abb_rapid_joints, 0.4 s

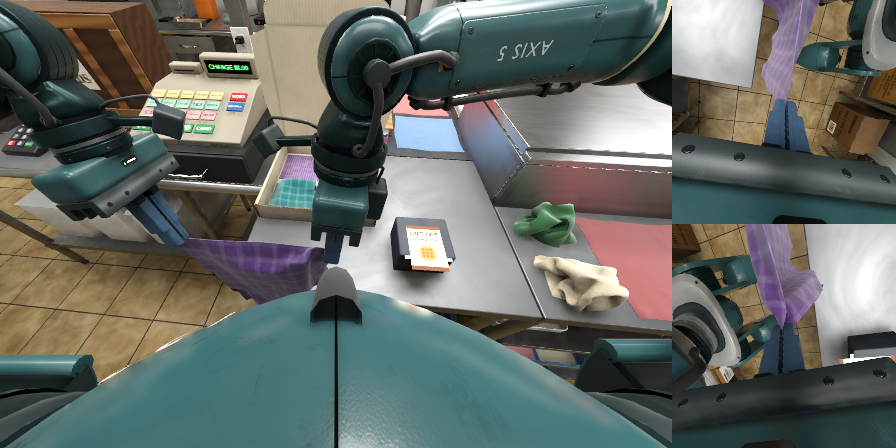R joints 109 20 -90 121 -61 78 14, 261 5 235, -19 12 -98, 98 -9 -20, 2. L joints 96 69 -77 130 -59 99 -29, 282 223 243, -22 -19 -96, -97 10 20, 2. Torso joints 436. Base. Head 0 52. Camera 105 0 497, 62 0 -79, 0 -100 0
T_ROB_R: MoveAbsJ [109.2,20.3,-90.0,120.6,-61.4,78.3,14.4], vmax, fine, tool0;
T_ROB_R: g_MoveTo 2.0;
T_ROB_L: MoveAbsJ [96.4,69.4,-76.7,130.1,-59.2,98.6,-28.8], vmax, fine, tool0;
T_ROB_L: g_MoveTo 1.7;
Set_torso [435.9];
Set_base [0.0,0.0,0.0];
Set_head [0.0,52.0];

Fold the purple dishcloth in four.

T_ROB_R: MoveAbsJ [108.4,20.4,-90.6,121.0,-62.1,77.7,14.4], vmax, fine, tool0;
T_ROB_R: g_MoveTo 0.0;
T_ROB_L: MoveAbsJ [95.4,69.6,-77.2,130.2,-59.9,98.2,-29.2], vmax, fine, tool0;
T_ROB_L: g_MoveTo 0.0;
Set_base [-0.2,0.0,0.0];
Set_head [-0.1,51.9];
